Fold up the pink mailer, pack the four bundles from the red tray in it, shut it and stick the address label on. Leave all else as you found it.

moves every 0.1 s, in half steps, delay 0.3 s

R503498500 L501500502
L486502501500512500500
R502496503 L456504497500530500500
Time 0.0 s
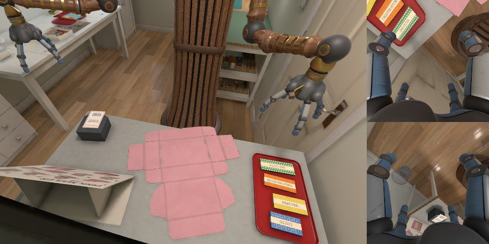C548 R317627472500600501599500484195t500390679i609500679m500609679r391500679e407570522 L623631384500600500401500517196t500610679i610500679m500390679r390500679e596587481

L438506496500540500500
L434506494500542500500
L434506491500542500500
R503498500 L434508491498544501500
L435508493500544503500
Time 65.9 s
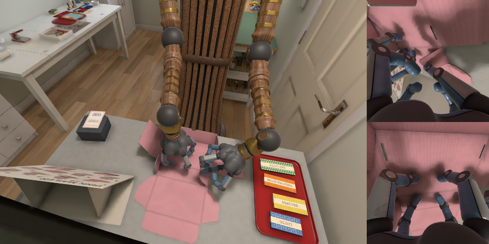C548 R508681354517598497552489415070t500457675i546500679m500546678r457500676e495590458 L531675335431572492572569508013t500498678i534500632m500466632r466500632e592594439

L495510503t500505502
Lt500505502
L504498499t500505503
L529472494t500506503
L561448487
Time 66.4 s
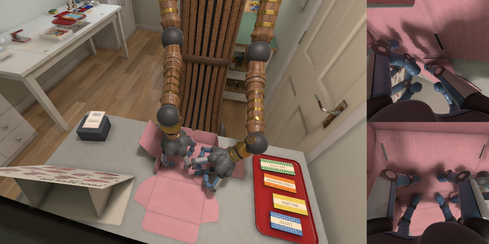C548 R508681354517598497552489416070t500457675i546500679m500546678r457500676e495590458 L527681336431572492571570508014t500499678i534500632m500466632r466500632e590593438

L582452482t500502501
L588468479502502498500t500498499
L563464480511504483500t500496498
L535448482517506468500t500496498
L511440483524502458500
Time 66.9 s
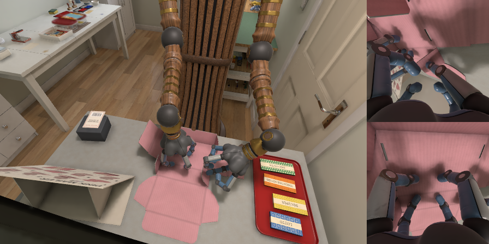C548 R508681354517598497552489416070t500457675i546500679m500546678r457500676e495590458 L543672333432572492572569508019t500504681i534500632m500466632r466500632e594594439

L495442489525498454500
L486452493525488454500
L483462496523478456500
L477468497520472461500
L473472498518470461500
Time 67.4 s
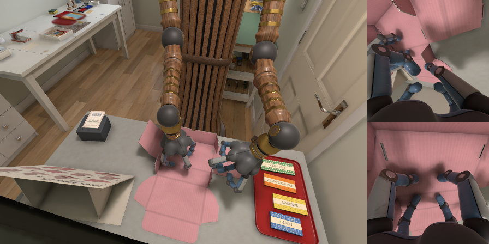C548 R508681354517598497552489415070t500457675i546500679m500546678r457500676e495590458 L547658330461592507591537521015t500500679i534500632m500466632r466500632e591589427

L473476500518468461500
L477478499517470466500
L485486499510482479500
L496494499504494491500
hold
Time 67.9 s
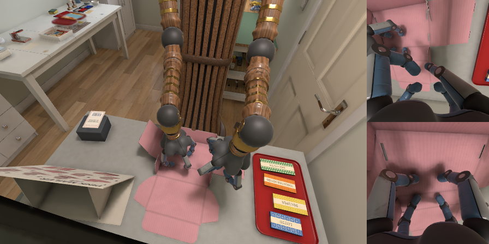C548 R508681354517598497552489415070t500457675i546500679m500546678r457500676e495590458 L542652330491598518586499550015t500500679i534500632m500466632r466500632e582581416

hold
hold
hold
L500502500
hold
hold
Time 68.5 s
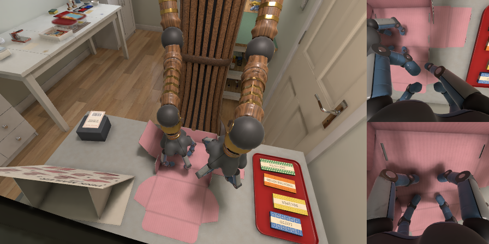C548 R508681354517598497552489415070t500457675i546500679m500546678r457500676e495590458 L541651330494598519585495553015t500500679i534500632m500466632r466500632e580580414

hold
Lt500505503i501500505m500499505r499500505
Lt500532511i512500525m500488526r488500525
Lt500571511i540500544m500460545r460500544
Lt500585501i560500539m500441539r441500539
Lt500575489i557500520m500444520r444500520
hold
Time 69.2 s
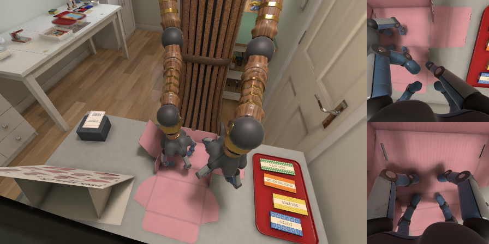C548 R508681354517598497552489415070t500457675i546500679m500546678r457500676e495590458 L541651330494598519585495553042t500521687i540500650m500460650r460500650e580580414

Li518501498m500481498r481500498
Lt500506497
Lr494500499
Li502500500
R507516513 L500504500t500488500i495500500m500505500r506500500
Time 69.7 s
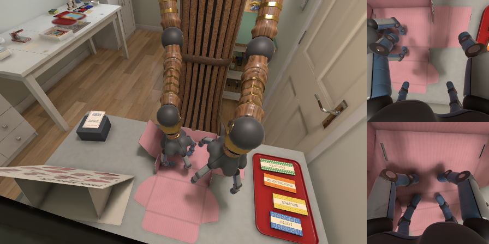C548 R508681354517598497552489415070t500457675i546500679m500546678r457500676e495590458 L541651330494598519585495553196t500609680i606500679m500394680r394500679e580580414

R511484522494500493500 L498510500t500485500i488500500m500511500r513500500
R521468540490500494500 L498514500i488500500m500512500r512500500
R529478565487500497500t500497501i504500500m500504500r497500501 L499512504t500493500i489500500m500511500r511500500
R526504572489500498500t500498500i505500500m500505500r497500500 L499512506500500500500t500495500i489500500m500511500r512500500
R512528545493500497500 L499514504t500496500i489500500m500512500r512500500
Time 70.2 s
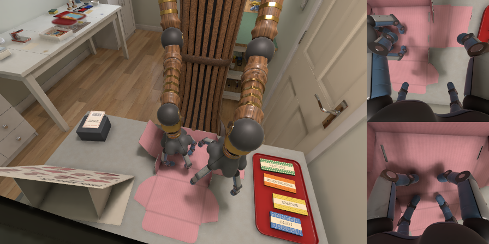C548 R509679356518598496552487416075t500452678i546500679m500546678r452500678e493594466 L541653329494598520585494553179t500598679i600500679m500399679r400500679e580580414

R503532514 L498516500t500495500i489500500m500512500r511500500
R500520500500500498500t500498501 L497518497t500493500i489500500m500512500r512500500
L499518494t500492500i489500500m500512500r512500500
Rt500495503 L499516496t500492500i489500500m500512500r512500500
Rt500494503 L498516500500500500500t500491500i488500500m500512500r512500500
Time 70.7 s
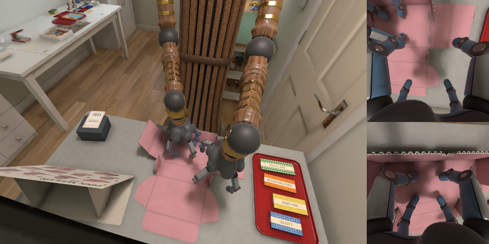C548 R513680367518598490552482417078t500453676i551500679m500551678r450500679e489597477 L541657330494598520585494552153t500589679i584500679m500417679r417500679e579578413

Rt500494504 L498516502t500491500i488500500m500512500r512500500
Rt500494504 L498514500t500491500i488500500m500512500r512500500
Rt500493504 L498516500500500500500t500491500i488500500m500512500r512500500
L498516500502500500500t500489500i488500500m500512500r512500500
Rt500493503 L498514500t500488500i488500500m500512500r512500500
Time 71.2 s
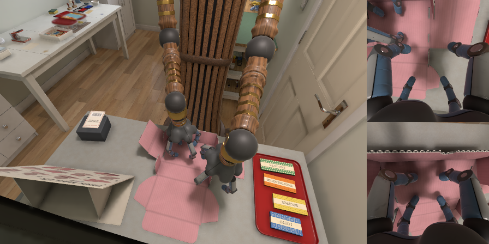C548 R513680367517598491552484416080t500452677i551500679m500551678r449500679e490597476 L540661329494598520585494552121t500575679i566500679m500435679r436500679e579577411

Rt500492503 L498512500t500488500i487500500m500512500r512500500
L498514502t500488500i487500500m500512500r512500500
Rt500492503 L498516502t500488500i487500500m500513500r513500500
Rt500492503 L498516500t500488500i487500500m500513500r513500500
Rt500491503 L498514500500500500500t500488500i487500500m500513500r513500500
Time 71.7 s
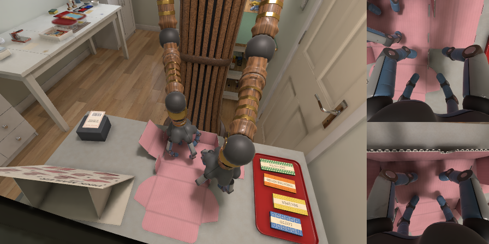C548 R513680366517598492552484416080t500451678i551500679m500551678r449500679e490597476 L540666328495598521585493552085t500558679i548500679m500453679r454500679e578576409

L498514502t500488500i487500500m500513500r513500500
L498514500t500487499i486500499m500513499r513500499
Rt500491503 L500514500t500487500i493500499m500507499r507500499
L500514500502500500500t500488500i494500499m500506499r506500499
Rt500490503 L498516502t500488500i497500500
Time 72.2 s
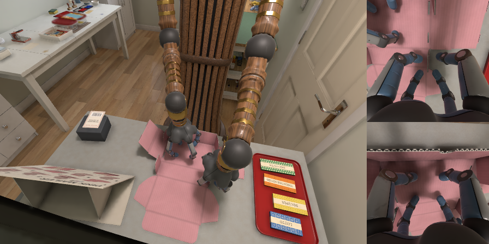C548 R513680366517598492552484416081t500450678i551500679m500551678r449500679e490597476 L540670328495597522585493552047t500538679i528500680m500472680r473500680e577574408

L498512502t500495497i490500496m500510496r510500496
Rt500490504 Lt500499500i498500500m500501500r501500500
Lt500498499i497500498m500502499r502500499
Rt500490504 Lt500489496i487500493m500512493r512500493
Lt500498500i503500501m500498501r497500501
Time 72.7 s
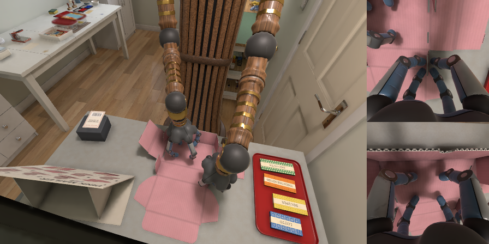C548 R513680366517598492552484416081t500450678i551500679m500551678r449500679e490597476 L540674328495597523585492552019t500522677i517500677m500483677r484500677e576572405

Lt500498499i496500498m500504498r504500498
Rt500489503 Lt500496497i491500495m500509495r510499494
L498498502r511499494
L498496502t500496498m500508496
Lm500508496r510499495
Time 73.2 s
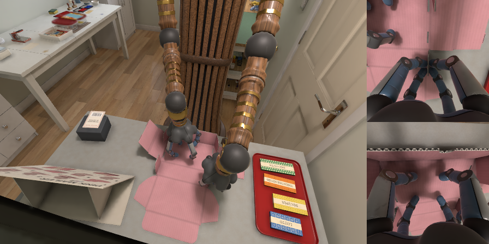C548 R513680366517598492552484416081t500450679i551500679m500551678r449500679e490597475 L540674328495597523585492552012t500517676i514500676m500486676r486501676e576572405

Lt500496498i491500495m500509495
Rt500490502 Lm500508495r510498495
hold
Rt500491502 Li490500494m499509495r510498494
Lr511498494
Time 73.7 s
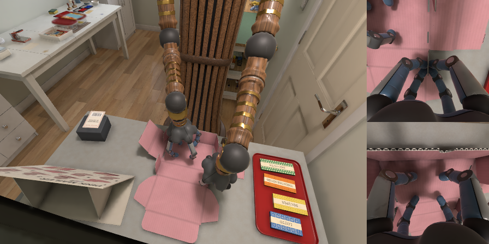C548 R514680366517598492552484416082t500449678i551500679m500551678r449500679e490597475 L540674328495597523585492552007t500515675i512500675m500488675r488501675e576572406

Rt500491503
hold
Rt500491503
Li489500494
hold
Rt500492503
Lr511497493
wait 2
L503492512492500500500
L505486521482500502500
L506484529478500503500m499510494
L505484534476500501500
L505484540471500500500
L506488546467500501500t500497499m500510494
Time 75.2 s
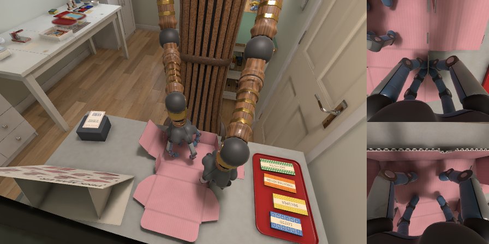C548 R514680366517598492552484416081t500450678i551500679m500551678r449500679e490597476 L540673331494599514585498553007t500515675i512500675m500488675r488501675e581583419

Rt500493503 L507496552466500501500i489501493r512496493
L508502554466500501500t500498499r513496492
Rt500494503 L505508552466500501500i489502493
Rt500495503 L503518553466500501500m501510494r513495492
L503526553466498501500r513494492
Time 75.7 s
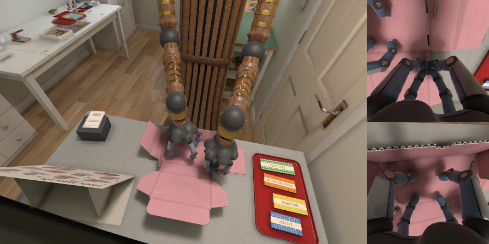C548 R514680367517598492551484416083t500449678i551500679m500551678r449500679e490597475 L543670340493598484585514551006t500514675i511499675m499488675r487502676e588597451

Rt500495503 L501526543474498502500i491504494
Rt500495503 L499522525t500497498i492502495r511497494
hold
L497512505502502500500
hold
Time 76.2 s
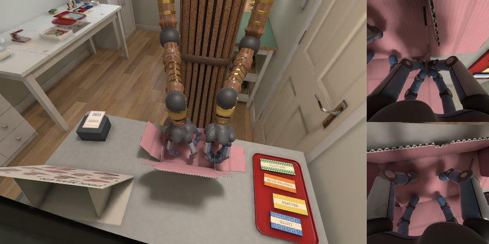C548 R514680367517598492551484416082t500450679i551500679m500551678r449500679e490597475 L544672350492590456583530547006t500514675i510498674m498489675r487503675e592601475

Rt500495502 L500514508502500500500t500490494i482502488m502519488r521496487
L501522514500498500500t500482488i471502477m502530477r532496476
L502526518498496500500t500482487m502530476r532496475
L503528522498494500500
L505530521498492500500i472502477
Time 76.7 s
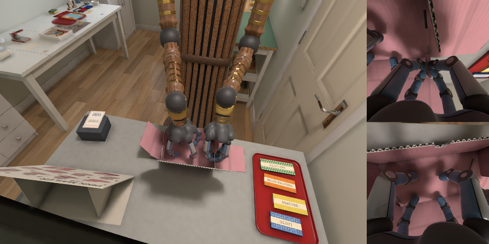C548 R514680367517598492551485416082t500450679i551500679m500551678r449500679e491597475 L544673351492589456583530547004t500513674i509498674m498489674r488504675e593601476

Rt500495502 L506532519500492500500m502529478
L506532519500494500500
L506530517500494500500
L507528515502494500500
L506522511
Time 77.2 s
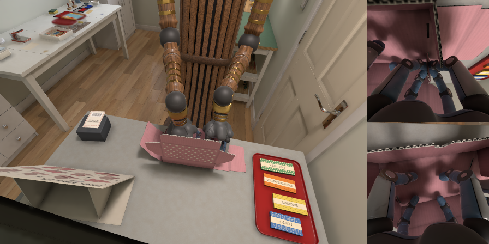C548 R514680367517598492551484416081t500450679i551500679m500551678r449500679e491597475 L545676355495587451580533550003t500512674i509498673m498490673r489504674e594601482

hold
Rt500495502m498501501
hold
R496504499t500504501i495500500m499496500r504500500
R496474501m499494500 L503520505
R496438509t500505500r504500500 L501520504
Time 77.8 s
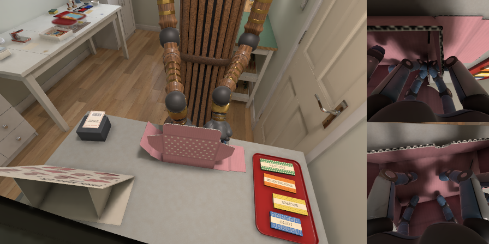C548 R514680367517598492552484416081t500450679i551500679m501551679r449500679e490597475 L545677356496586449579534551003t500512673i509498673m498490673r489503674e594601483

R496410521t500507498i493500498m500492498r507500498 L499520504504498499500
R482406531497496495500t500501499i498500500m500499500r502500500 L498520502
R460412533495494487500
R438424534496492480500
R425432533495490477500
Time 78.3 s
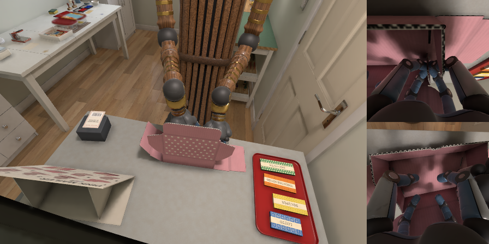C548 R512663370520597488552479417066t500457678i543500678m500542678r456500678e486599482 L545678356496586449579534552003t500512673i508498673m498490673r489504674e594601483

R417440534494490475500 L501520504
R412446538494490475500 L501520504
R408464540494490475500
R402490540493492475500
R400516540493494477500
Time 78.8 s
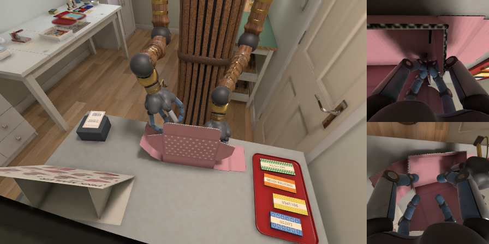C548 R492644379540590485553464423070t500455679i545500679m500545679r455500678e477601491 L545678356497586449579534552003t500512673i508498673m498490673r489504674e594601483

R402532538495496479500
R406542537495496479500
R405546535496498480500
R422556529496498482500
R453568518496498482500e502494452
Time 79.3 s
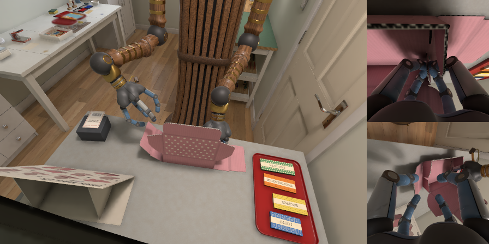C548 R466648389560578482547448429070t500455679i545500679m500545679r455500678e473601493 L545678356497586449579534552003t500512673i508498673m498490673r489504674e594601482

R479578509497498484500
R497580503499498488500
R502560502501498494500
R504526499
R502506500500500502500
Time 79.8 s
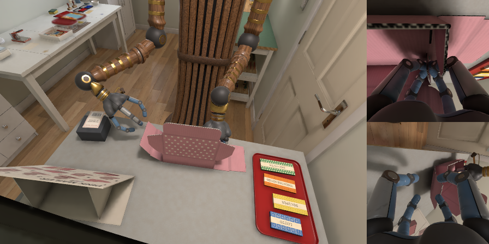C548 R454667394573565481538437432070t500455679i545500679m500545679r455500678e472599481 L545678356497586449579534552003t500512673i508498673m498490673r489504674e594601482

hold
hold
R530500498493504504500
R556500496483508506500
R558492502479510507500
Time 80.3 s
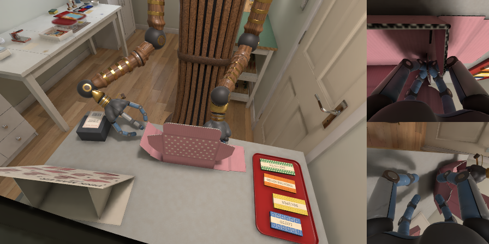C548 R454671394574564481538437432070t500455679i545500679m500545679r455500678e472598479 L545678356497586449579534552003t500512673i508498673m498490673r489504674e594601482

R549484508479512507500
R549482508477514509500e476498624
R561484505474518512500e481490627
R572486503472520514500
R580488501473520518500
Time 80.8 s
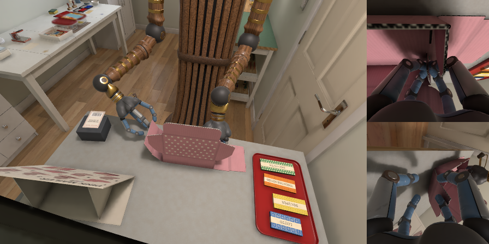C548 R467669393566566464538429440070t500455679i545500679m500545679r455500678e468601508 L545678356497586449579534552003t500512673i508498673m498490673r489504674e594601482

R580492499476520520500m501501500
R573498496480518519500
R561504491485514516500m502501500 L503518503
R546508476494512511500 L503512503
R533510462506510511500m503503501 L503506503
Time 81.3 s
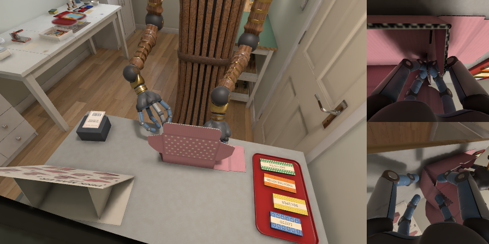C548 R486667392546565440541424449069t500455679i545500679m498543678r455500678e466596534 L545678356497586449579534552003t500512673i508498673m498490673r489504674e594601482

R529512465519502514500m504504501 L503500503
R525510476528494516500m504503501 L503494503
R519508484532490517500i500501500m503502501 L503496503
R516510488533490519500m502501501 Lm502529477
R512514491532496524500m501500501
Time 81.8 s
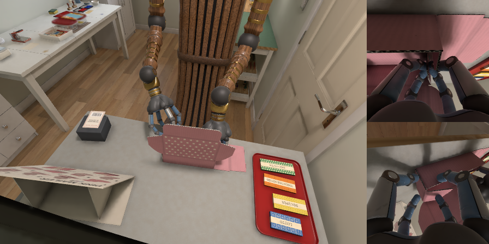C548 R494670385536575445548435441072t500455679i545499679m501546678r455500678e470598527 L545677355497587450579533552003t500512673i508498673m498490673r489504674e594601482

R507516494528500527500
R503518497528504527500m500498500
R502516500526506525500m499498500
R502508500516504515500m498497500
Ri499500500
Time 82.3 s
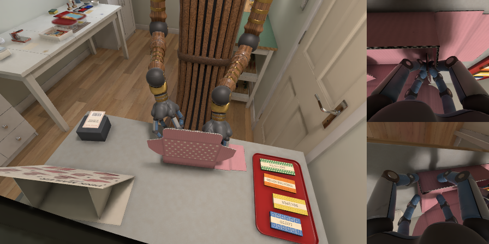C548 R496674384519593469560464429073t500455679i546500679m502548680r455500678e474601510 L545676356497587451579533553003t500512673i508498673m498490673r489504674e594601482

R498500502
Rm499498499
Rt500503500i500501500r499500500 Lt500488492i481501486m502520486r521497485
R498498500504500501500t500504500i500501500 L498500502t500497498i495500497m500505497r505499497
R496498501509498502500t500504500i501500500 L498498500t500501500i501500500m500499500r499500500
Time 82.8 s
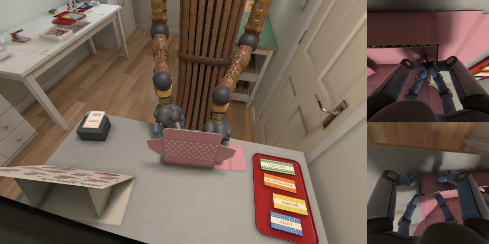C548 R496675384513596475561472426072t500455679i545500679m501546680r455500679e475601506 L545676356497587451579533553003t500512673i508498673m498490673r489504674e594601482

R496496499511498504500t500504500i501500500m499499500 L500498500t500503501i504500501m500496501r496500501
R496498501511498502500t500504500i500499500 L500496500t500505501i507501501m501494501r494499501
R494498501509500502500t500504500i499500500 Lt500512502i514502502m501488502r488497502
R494498501507500503500t500504498i491500497m500490497r508500498 L500488502500500502500t500511503i514502503m502487503r488497503
R497500503506498501500m500490497 L502462502506502507500t500509503i512501504m501489503r490497503
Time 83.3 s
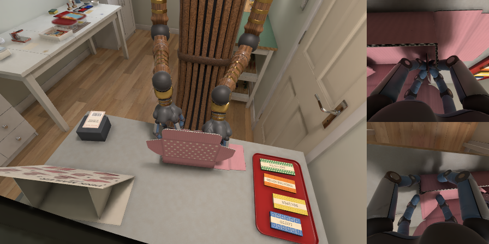C548 R495675384512598481562478425067t500461679i546500679m500547679r454500679e476601501 L545676356497587451579533553012t500516675i513498674m498485675r485504675e594601482

R499502504i494500498 L504438501510504510500i507501503m501494502r494498502
R499502504m499495498 L504428501513504514500m501497501
R497504505t500502499i496500499m499495498r505501498 L501434504516506515500t500501501m501498501r498500501
R497504505t500502499m499495498 L492448510518508519500i501500500
R497504505t500501500r503501499 L486460513519508522500r499500500
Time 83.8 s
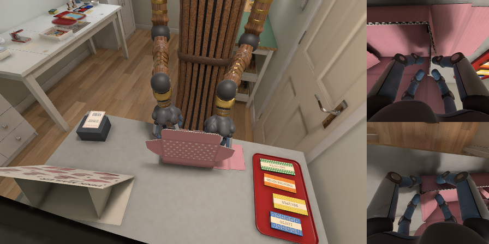C548 R494675385512598485563481425059t500464677i540500677m501542678r458499678e477601499 L545665356489589457577535553037t500529678i528500679m500472678r472500678e594601482

R497504505i499501499m499496499 L481472516520508524500i501500500
R497504505t500499501i499501500r501500500 L480480521520508526500
Rr501500500 L480482521520508526500
L478484521520510526500
R501500504500500502500 L476484522522510526500
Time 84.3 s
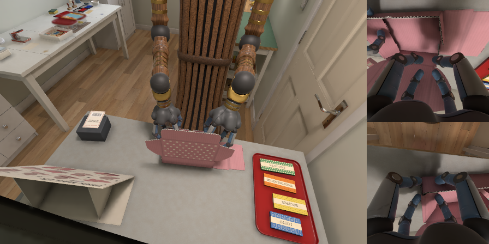C548 R493676385512598485563481425056t500465677i538500676m500541677r460500677e477601500 L541655360468591473573542554039t500529679i530500679m500471679r471500679e594601478

L481486518519508522500t500501500
L490492510
L497496505503502505500
hold
hold
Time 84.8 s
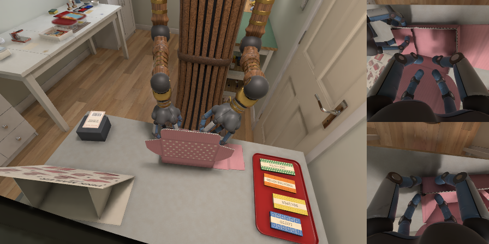C548 R493676385511598485563482425056t500464677i538500677m500540677r460500677e477601500 L535652365450586490568547557040t500530679i530500679m500471679r470500679e594601474

L471504500503502505500t500498500i498500500m500502500r502500500
L440508499505502511500t500495500i495500500m500505500r505500500
L428508499507502515500t500495500
L431508501507502515500t500495500i495500500m500505500r505500500
L434508500505500515500t500495500i495500500m500505500r505500500
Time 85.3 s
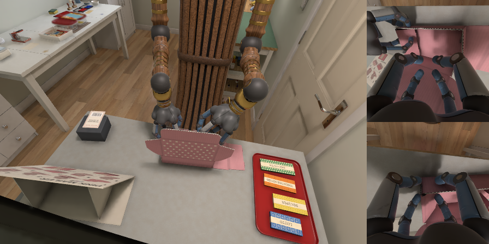C548 R493676386511598485563482425056t500464677i538500677m500540677r460500677e477601500 L528652365445583493566549557036t500528679i528500679m500472679r472500679e593601471

L435508502505500515500t500495500i495500500m500505500r505500500
L435506502505502515500t500495500i495500500m500505500r505500500
L435506502505502515500t500495500i495500500m500506500r505500500
L433508502507502515500t500495500i494500500m500506500r505500500
R500500500 L431508501507502515500t500495500i496500501m500506500r506500500
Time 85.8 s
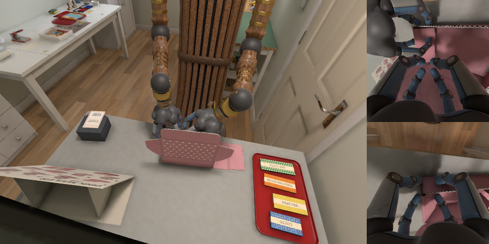C548 R493676385511598485563482425056t500464677i538500677m500540677r460500677e477601500 L510655365434575499560554559021t500520679i521500679m500480679r479500679e591600464

L431510505505500515500t500495500i497501501m500506500r506500500
L438510507505500515500t500496500i495501500m500506499r506500499
L461508509t500496501i495501500m500507499r506500499
L484506510t500496500i494501499m500507499r507500499
Rt500501500 Lt500496500i493501499r507500499
